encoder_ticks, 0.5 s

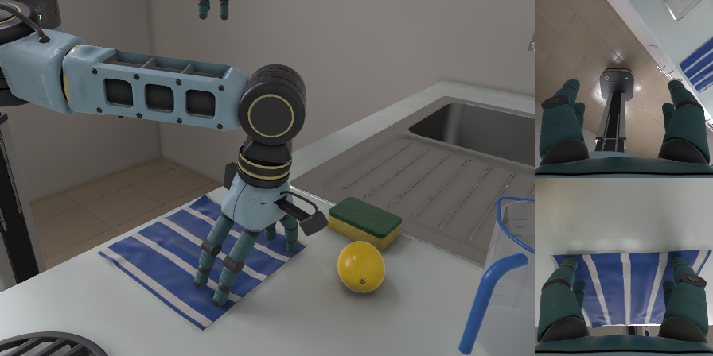R joints 66 53 -62 46 -102 92 -55, 518 -502 15, -9 10 -99, -71 -70 0, 112, tips 19 -68 130, 19 70 130, -19 66 131, -19 -66 131. L joints 118 -8 -96 55 -62 98 -27, 467 -85 284, 0 0 -100, 0 -100 0, 112, tips 19 66 131, 19 -66 131, -19 -66 131, -19 66 131. Torso joints 738. Camera 490 -929 359, 10 88 -46, 100 -9 4
2797,2656,1345,2574,893,3097,1423,112,19,-68,130,19,70,130,-19,66,131,-19,-66,131,3390,1959,958,2672,1344,3165,1745,112,19,66,131,19,-66,131,-19,-66,131,-19,66,131,738

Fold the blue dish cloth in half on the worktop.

2843,2676,1348,2601,883,3147,1434,112,19,-67,130,19,66,131,-19,66,131,-19,-66,131,3391,1963,959,2677,1344,3165,1747,112,19,66,131,19,-66,131,-19,-66,131,-19,66,131,738
